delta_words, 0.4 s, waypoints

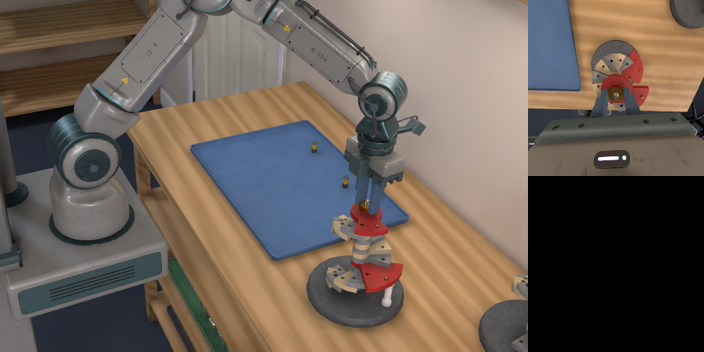R 222 792 1099, 0 100 0, 54 0 -84, 27. Base. Camera 1024, 2 56 83, 100 -3 0

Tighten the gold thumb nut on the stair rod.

R down 1 tipaway 0 open 15 B500500500
